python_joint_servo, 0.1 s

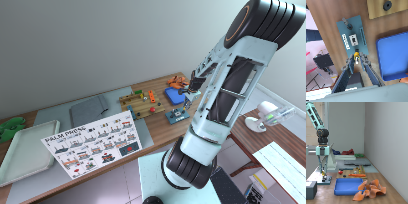R joints 44 33 15 117 -15 32 -119, 398 -226 105, 0 0 -100, 98 19 0, 21. Torso joints 406. Base. Camera -6 119 736, 62 -13 -78, -21 -98 0
arm.servo_j([0.771, 0.577, 0.262, 2.036, -0.269, 0.559, -2.081])
arm.gripper.move(0.021)
torso.move(0.406)
base.move(0.000, 0.000, 0.000)

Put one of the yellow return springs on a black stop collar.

arm.servo_j([0.767, 0.589, 0.257, 2.039, -0.276, 0.544, -2.076])
arm.gripper.move(0.000)
